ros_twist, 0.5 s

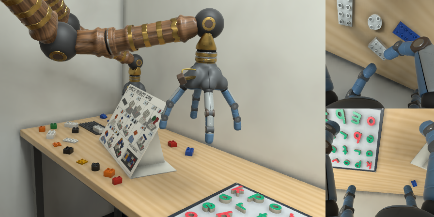R 631 26 268, 0 0 -100, 0 100 0, 195, tips 0 -110 179, 109 0 179, 0 109 179, -109 0 179. L 443 850 66, 0 0 -100, -90 -44 0, 29, tips 0 25 163, 146 0 158, 0 -24 162, -146 0 158. Base. Camera 429 -851 540, 10 96 -25, 99 -9 5

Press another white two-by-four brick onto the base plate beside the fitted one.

right_twist: {linear: {x: -0.001, y: 0.000, z: 0.000}, angular: {x: 0.00, y: 0.00, z: 0.00}}
right_gripper: {position: 0.195}
right_thumb: {thumb_x: 0.000, thumb_y: 0.000, thumb_z: 0.000}
right_index: {index_x: 0.000, index_y: 0.000, index_z: 0.000}
right_middle: {middle_x: 0.000, middle_y: 0.000, middle_z: 0.000}
right_ring: {ring_x: 0.000, ring_y: 0.000, ring_z: 0.000}
left_twist: {linear: {x: 0.005, y: 0.006, z: -0.003}, angular: {x: -0.01, y: 0.01, z: -0.12}}
left_gripper: {position: 0.029}
left_thumb: {thumb_x: 0.000, thumb_y: 0.000, thumb_z: 0.000}
left_index: {index_x: 0.000, index_y: 0.000, index_z: 0.000}
left_middle: {middle_x: 0.000, middle_y: 0.000, middle_z: 0.000}
left_ring: {ring_x: 0.000, ring_y: 0.000, ring_z: 0.000}
cmd_vel: {linear: {x: 0.000, y: 0.000}, angular: {z: 0.000}}
